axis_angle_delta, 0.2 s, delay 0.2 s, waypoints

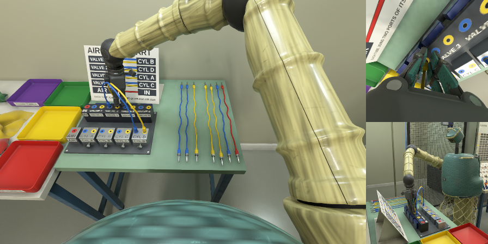R 705 304 930, -7 16 -98, -91 -42 0, 12. Camera 127 1 1454, 66 1 -76, 2 -100 0

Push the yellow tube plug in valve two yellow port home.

position: 0.1 0.0 -1.4; rotation: -0.22 -0.20 0.96 0.3; gripper: 0.0
